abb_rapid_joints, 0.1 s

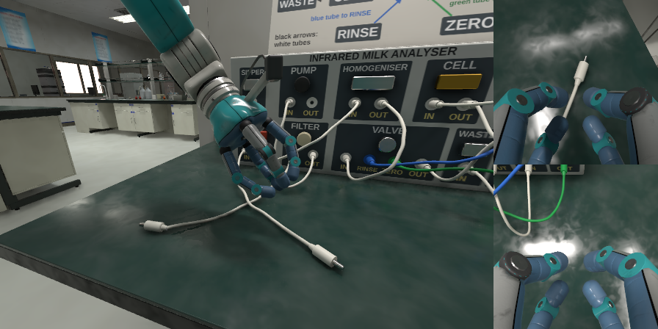R joints 79 102 -57 130 -96 69 9, 449 -368 226, 57 0 -82, -57 -71 -40, 22, tips 0 -18 123, 18 0 123, 0 18 123, -18 0 123. L joints 125 40 -143 104 -149 -39 7, 414 70 86, -21 -68 -70, -82 -27 50, 22, tips 0 17 123, 17 0 123, 0 -18 123, -18 0 123. Torso joints 341. Base. Head 19 19. Camera 166 30 193, 89 31 -33, 32 -95 0
T_ROB_R: MoveAbsJ [78.9,101.6,-57.3,130.4,-95.8,69.5,9.1], vmax, fine, tool0;
T_ROB_R: g_MoveTo 22.1;
T_ROB_R: Set_thumb [0.0,-17.8,123.1];
T_ROB_R: Set_index [18.0,0.0,122.8];
T_ROB_R: Set_middle [0.0,17.8,123.0];
T_ROB_R: Set_ring [-17.9,0.0,123.1];
T_ROB_L: MoveAbsJ [125.1,40.4,-143.2,104.5,-149.0,-38.6,6.9], vmax, fine, tool0;
T_ROB_L: g_MoveTo 22.1;
T_ROB_L: Set_thumb [0.0,17.4,123.0];
T_ROB_L: Set_index [17.3,0.0,122.9];
T_ROB_L: Set_middle [0.0,-18.1,123.0];
T_ROB_L: Set_ring [-17.9,0.0,123.4];
Set_torso [341.0];
Set_base [0.0,0.0,0.0];
Set_head [19.0,18.9];

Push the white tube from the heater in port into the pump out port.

T_ROB_R: MoveAbsJ [78.9,101.7,-57.3,130.4,-95.8,69.4,9.0], vmax, fine, tool0;
T_ROB_R: g_MoveTo 22.6;
T_ROB_R: Set_index [18.1,0.0,122.8];
T_ROB_R: Set_middle [0.0,17.7,123.0];
T_ROB_R: Set_ring [-17.6,0.0,123.0];
T_ROB_L: MoveAbsJ [124.0,34.5,-142.7,99.7,-149.9,-43.7,4.7], vmax, fine, tool0;
T_ROB_L: g_MoveTo 22.5;
T_ROB_L: Set_thumb [0.0,17.5,123.0];
T_ROB_L: Set_index [17.8,0.0,122.7];
T_ROB_L: Set_middle [0.0,-18.3,123.1];
T_ROB_L: Set_ring [-17.8,0.0,123.4];
